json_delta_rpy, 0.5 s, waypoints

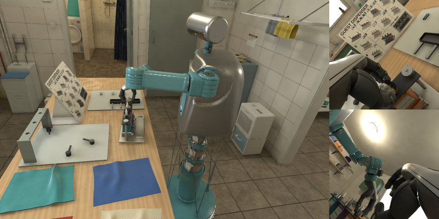R 332 -189 204, 40 84 -37, 16 33 93, 22, tips 17 21 106, 17 73 108, 6 44 74. L 464 -5 153, 0 0 -100, -99 -10 0, 25, tips 16 -26 124, 24 -65 125, 7 -67 125. Base. Camera 143 1079 740, 7 -87 -49, -99 -13 8

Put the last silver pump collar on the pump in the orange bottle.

{"right": {"position": {"x": 0.2, "y": 0.3, "z": 0.1}, "thumb": {"thumb_x": -0.1, "thumb_y": -0.1, "thumb_z": 0.0}, "index": {"index_x": 0.0, "index_y": 0.0, "index_z": -0.1}, "middle": {"middle_x": 0.0, "middle_y": 0.0, "middle_z": 0.1}}, "left": {"position": {"x": -2.0, "y": -0.3, "z": -2.0}, "rotation": {"roll": -0.4, "pitch": 0.0, "yaw": -48.2}, "grip": 0.10, "thumb": {"thumb_x": 0.1, "thumb_y": -22.0, "thumb_z": -6.0}, "index": {"index_x": -1.3, "index_y": 8.2, "index_z": -2.6}, "middle": {"middle_x": -0.5, "middle_y": 10.7, "middle_z": -4.0}}, "base": {"forward": -0.1, "left": -0.2, "turn_left": 0.0}}
